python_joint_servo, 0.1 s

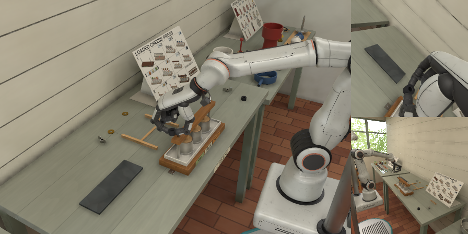R joints -17 -18 122 -17 44 -2, 510 148 1038, 2 1 -100, 98 19 2, 9, tips 25 45 154, 25 85 156, 9 64 89, -14 61 80, -31 59 72. Torso joints 419. Camera 95 1032 1772, 34 -75 -56, -91 -41 0
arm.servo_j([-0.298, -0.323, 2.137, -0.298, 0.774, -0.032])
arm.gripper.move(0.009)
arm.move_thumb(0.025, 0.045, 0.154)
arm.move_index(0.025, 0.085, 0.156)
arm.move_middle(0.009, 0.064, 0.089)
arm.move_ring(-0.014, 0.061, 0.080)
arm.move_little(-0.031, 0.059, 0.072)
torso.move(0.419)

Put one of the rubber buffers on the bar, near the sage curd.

arm.servo_j([-0.172, -0.339, 2.163, -0.203, 0.757, -0.170])
arm.gripper.move(0.000)
arm.move_thumb(0.026, 0.050, 0.152)
arm.move_index(0.026, 0.080, 0.154)
arm.move_ring(-0.014, 0.062, 0.079)
